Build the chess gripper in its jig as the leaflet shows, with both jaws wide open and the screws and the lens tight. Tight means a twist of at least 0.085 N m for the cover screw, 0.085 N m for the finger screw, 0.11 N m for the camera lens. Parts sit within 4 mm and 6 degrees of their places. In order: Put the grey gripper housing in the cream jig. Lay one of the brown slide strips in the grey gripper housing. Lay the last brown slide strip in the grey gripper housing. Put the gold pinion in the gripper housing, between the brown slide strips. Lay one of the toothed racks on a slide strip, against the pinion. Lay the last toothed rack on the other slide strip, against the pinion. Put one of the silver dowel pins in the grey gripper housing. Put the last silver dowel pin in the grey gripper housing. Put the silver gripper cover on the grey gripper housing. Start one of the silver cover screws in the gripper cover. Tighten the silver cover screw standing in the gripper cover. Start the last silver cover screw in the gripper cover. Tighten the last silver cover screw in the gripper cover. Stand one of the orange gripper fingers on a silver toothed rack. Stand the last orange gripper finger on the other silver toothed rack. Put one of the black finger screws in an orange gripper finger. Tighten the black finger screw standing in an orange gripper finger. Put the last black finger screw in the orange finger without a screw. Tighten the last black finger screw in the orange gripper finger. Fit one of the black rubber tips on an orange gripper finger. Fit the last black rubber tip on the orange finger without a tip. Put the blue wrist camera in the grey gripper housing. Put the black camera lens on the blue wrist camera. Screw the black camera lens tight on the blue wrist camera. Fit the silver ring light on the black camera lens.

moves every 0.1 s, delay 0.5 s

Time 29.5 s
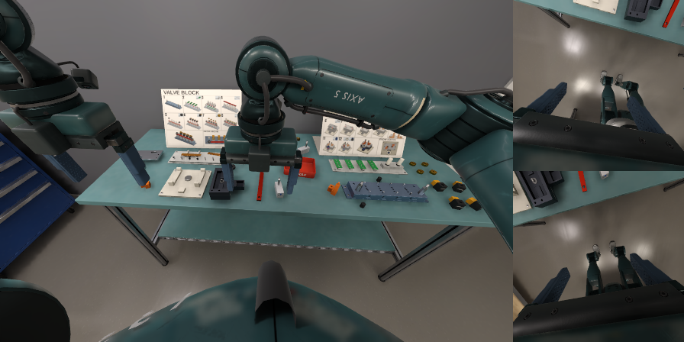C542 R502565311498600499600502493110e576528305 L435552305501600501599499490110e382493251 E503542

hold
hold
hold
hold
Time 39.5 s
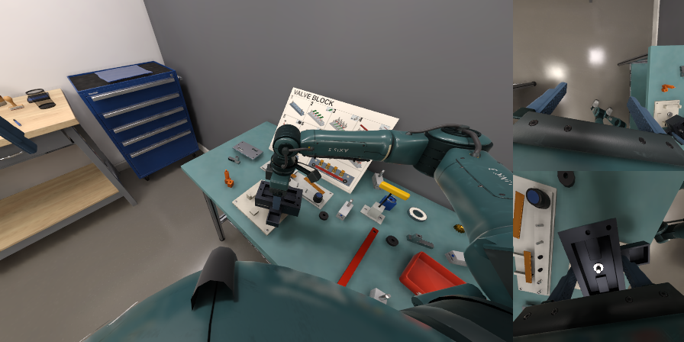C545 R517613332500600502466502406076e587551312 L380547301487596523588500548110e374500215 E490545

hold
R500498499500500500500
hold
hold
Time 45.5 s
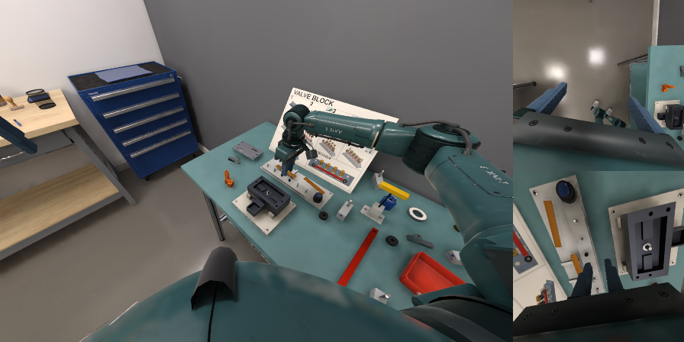C545 R528614359500600501430501428023e584551313 L380547301487596523588500548110e374500215 E490545

hold
hold
hold
hold
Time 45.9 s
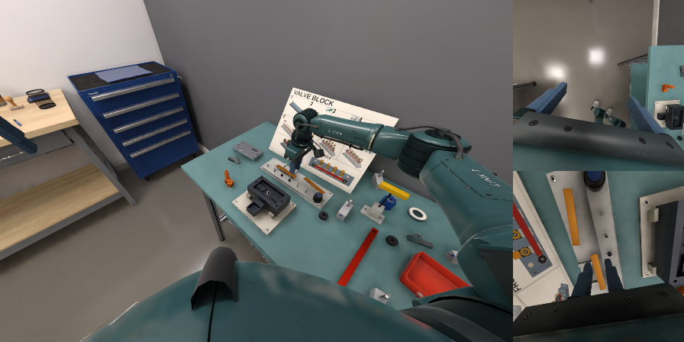C545 R537621369500600501430501428023e583554313 L380547301487596523588500548110e374500215 E490545

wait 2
R500502500
R500505500
R500511501
R500515501
R500515500
R500513499
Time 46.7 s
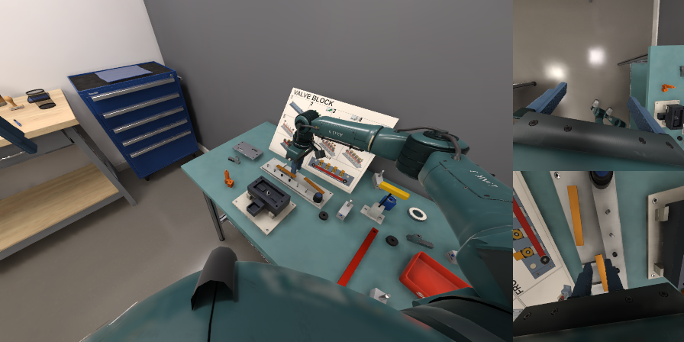C545 R539623371500600502430501428023e583554313 L380547301487596523588500548110e374500215 E490545

R500510499
R500506500
R500502500
hold
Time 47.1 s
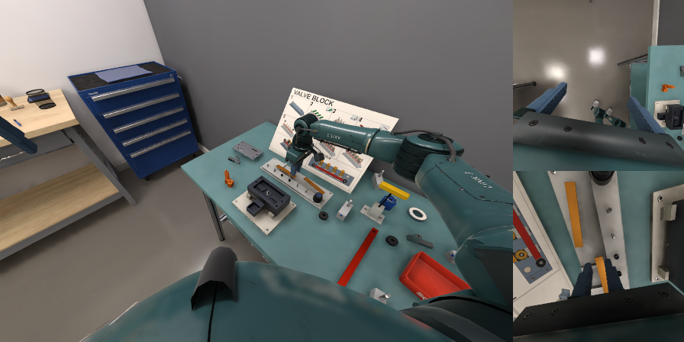C545 R539627371500600502430501428023e582556313 L380547301487596523588500548110e374500215 E490545

R500500500500500500477
hold
R500500500
hold
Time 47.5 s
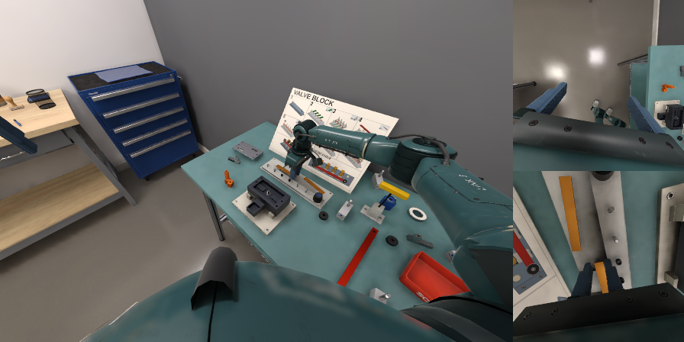C545 R539631371500600502430501428023e581558313 L380547301487596523588500548110e374500215 E490545

hold
hold
R500496500
R499490498
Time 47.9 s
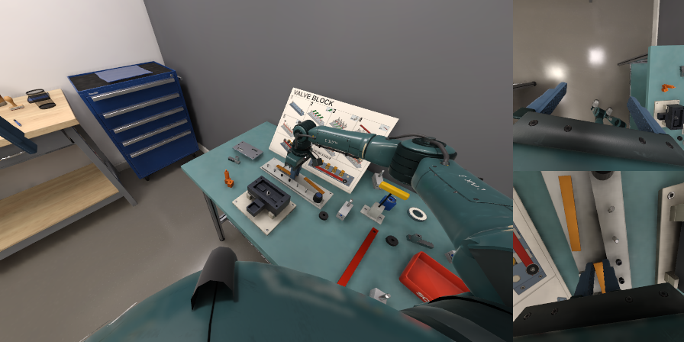C545 R539631371500600502431501428016e581558313 L380547301487596523588500548110e374500215 E490545

R495481491499500499500
R490474483498500498500
R486473476497500498500
R483475472497500497500
R482478470497500497500
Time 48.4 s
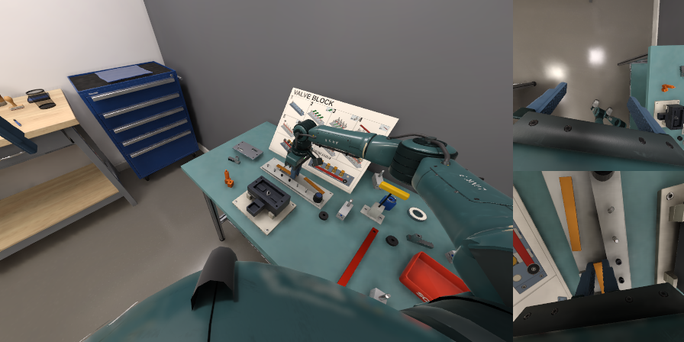C545 R539630371500600502430501428015e581558313 L380547301487596523588500548110e374500215 E490545

R481479469496500497500
R480482467496500497500
R479485466496500496500
R479490466496500496500
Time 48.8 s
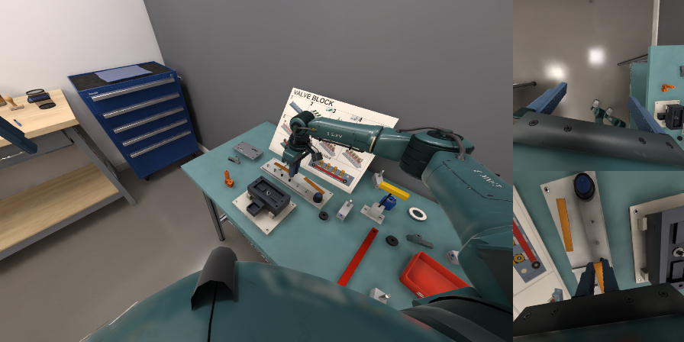C545 R535620363503600499431501428015e584554313 L380547301487596523588500548110e374500215 E490545

R479493467496500497500
R480497469496500497500e490498504
R483501473497500498500
R487505480498500498500
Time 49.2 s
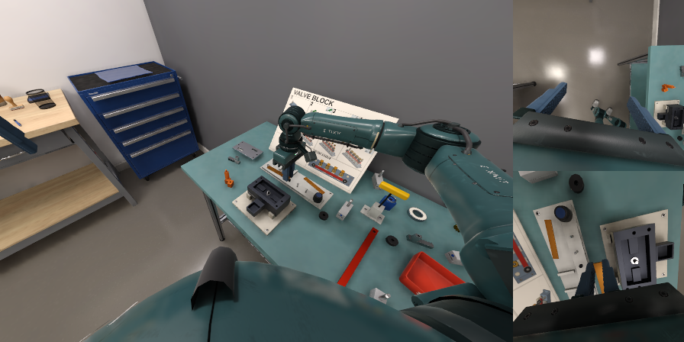C545 R526611349508600495431502428015e584550313 L380547301487596523588500548110e374500215 E490545

R491508488
R496507495
R499506499
hold
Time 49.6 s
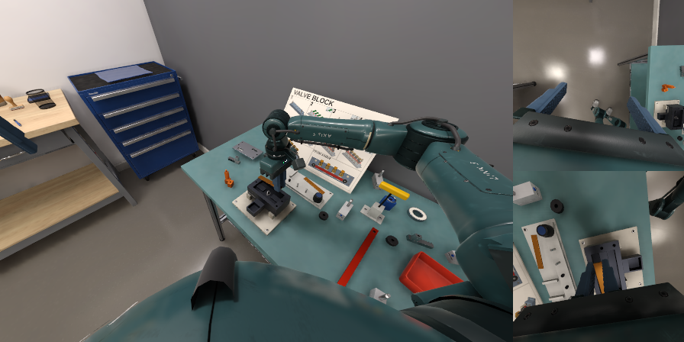C545 R519609336512599490431501428015e580550315 L380547301487596523588500548110e374500215 E490545

hold
hold
hold
hold
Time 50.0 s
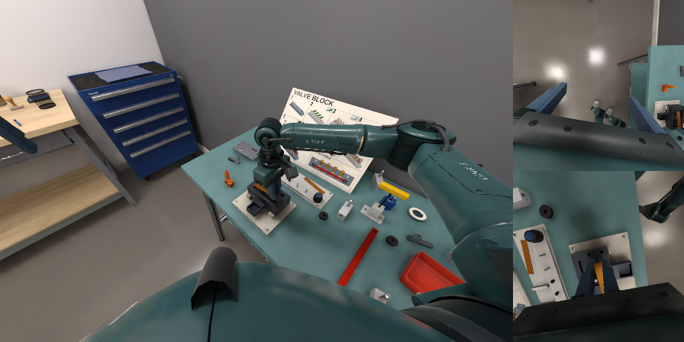C545 R515611330514598488431501428015e577551316 L380547301487596523588500548110e374500215 E490545

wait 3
R501500499
R501501499
R501502500
R501504501
R501505500
R501505500
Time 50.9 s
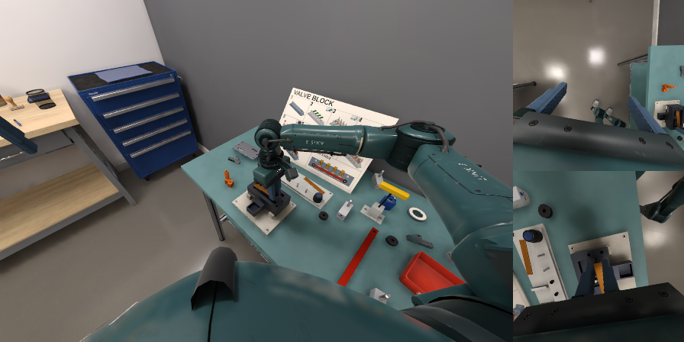C545 R515612330514598488431501428015e577552316 L380547301487596523588500548110e374500215 E490545

R500504500
R499504500
R497504499
R498504499
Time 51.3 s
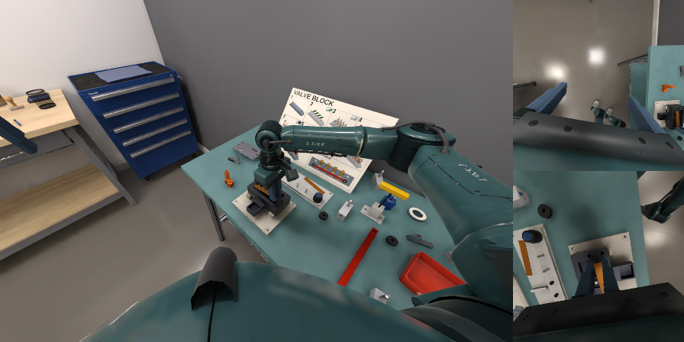C545 R515613330514598488431501428015e577552315 L380547301487596523588500548110e374500215 E490545

R499504500
R499504501
R499504501
hold
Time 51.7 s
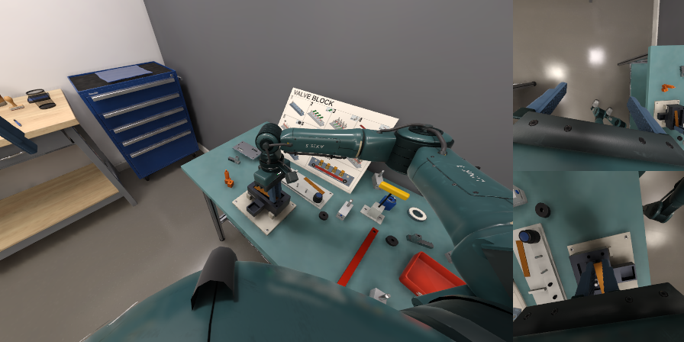C545 R515615330514598488431501428015e577553315 L380547301487596523588500548110e374500215 E490545

R500501500
hold
hold
R500500500500500500514
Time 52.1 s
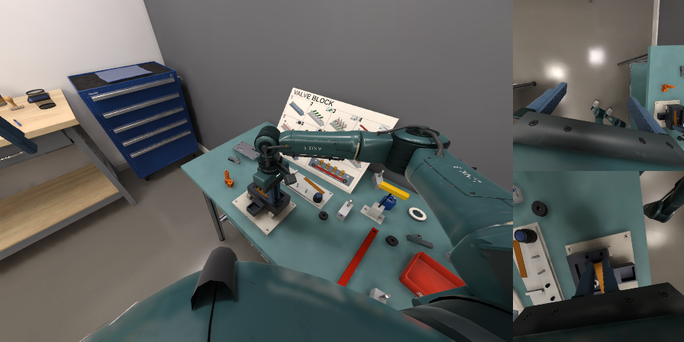C545 R515617330514598488431501428015e576554315 L380547301487596523588500548110e374500215 E490545

R500500500500500500507
hold
hold
hold
hold
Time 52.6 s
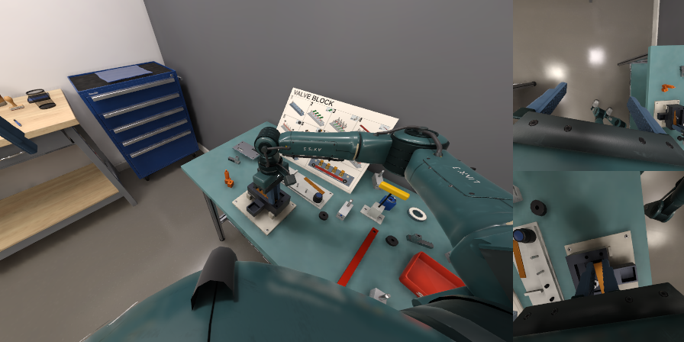C545 R514617330514598488431501428015e576554315 L380547301487596523588500548110e374500215 E490545

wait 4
R503495502500501500500
R508490504
R515489506501501501500
R521491508502502502504
R526493510503503502500
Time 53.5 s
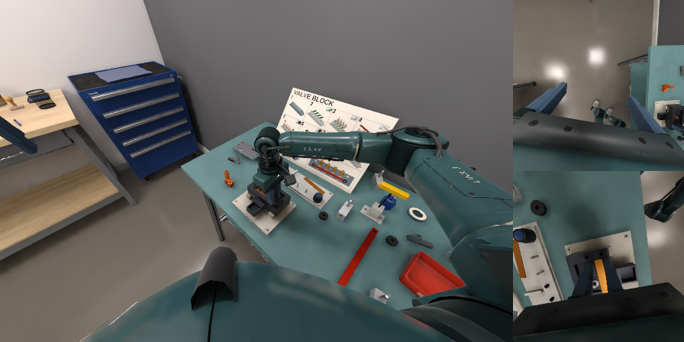C545 R514618330514598488431501428022e576554315 L380547301487596523588500548110e374500215 E490545

R529496512503503502497
R533498513503503502500
R537501515503504502500
R542505517503504503500
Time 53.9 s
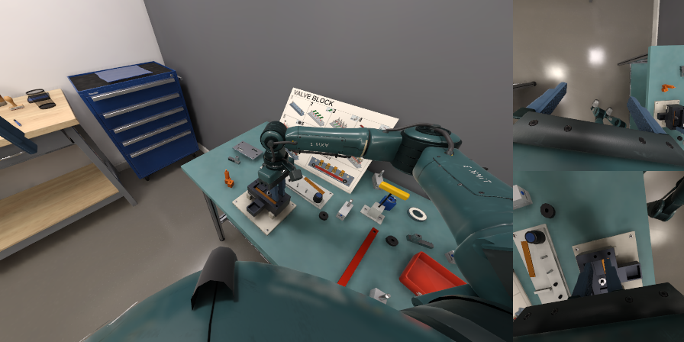C545 R519614332513599489429501429023e579552315 L380547301487596523588500548110e374500215 E490545

R544509519504505503500
R543512519504505503500
R540515517503504503500
R537518514503503503500
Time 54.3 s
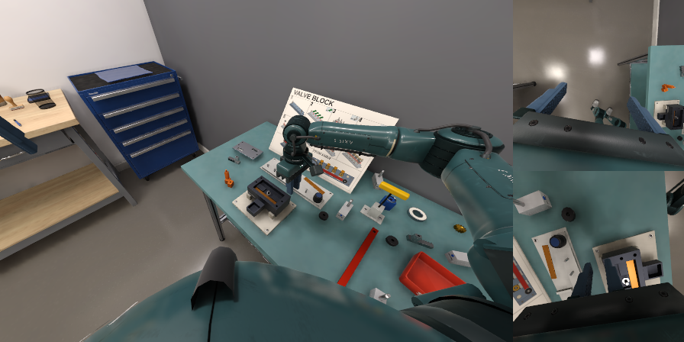C545 R532612338509599493426502433023e591550310 L380547301487596523588500548110e374500215 E490545

R534521512503503502500
R526517509502502501500
R515511506501501501500
R506505503501501501500
